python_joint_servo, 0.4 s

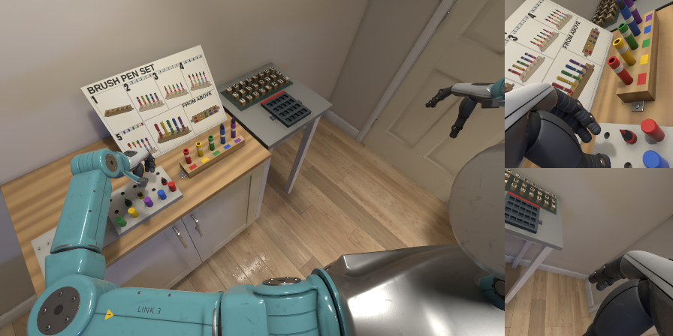R joints 70 49 -26 116 60 -110 39, 484 -296 302, 0 0 -100, 100 0 0, 96, tips 15 -12 123, 21 106 124, 4 106 125. L joints 23 80 -17 82 92 -53 -19, 478 553 108, 1 0 -100, -98 18 -1, 25, tips 15 -27 125, 24 -67 126, 7 -67 126. Torso joints 339. Base. Camera 53 309 742, 56 -11 -82, -10 -99 6
right.servo_j([1.218, 0.862, -0.458, 2.028, 1.040, -1.926, 0.687])
right.gripper.move(0.096)
right.move_thumb(0.015, -0.012, 0.123)
right.move_index(0.021, 0.106, 0.124)
right.move_middle(0.004, 0.106, 0.125)
left.servo_j([0.395, 1.393, -0.295, 1.436, 1.604, -0.920, -0.332])
left.gripper.move(0.025)
left.move_thumb(0.015, -0.027, 0.125)
left.move_index(0.024, -0.067, 0.126)
left.move_middle(0.007, -0.067, 0.126)
torso.move(0.339)
base.move(0.000, 0.000, 0.000)

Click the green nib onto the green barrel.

right.servo_j([1.219, 0.862, -0.459, 2.027, 1.039, -1.927, 0.686])
left.servo_j([0.027, 1.599, -0.266, 1.256, 2.171, -0.732, -0.784])
left.move_index(0.023, -0.066, 0.126)
